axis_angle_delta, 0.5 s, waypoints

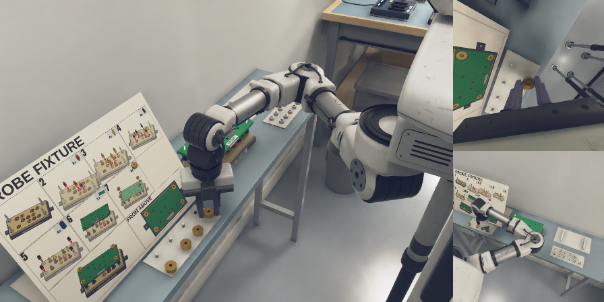R 573 101 43, 0 0 -100, -77 -64 0, 25. Base. Camera 209 619 710, 41 -68 -61, -86 -51 -1

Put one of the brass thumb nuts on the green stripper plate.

position: 1.9 -4.3 5.6; rotation: 0.01 -0.01 1.00 20.7; gripper: 0.0
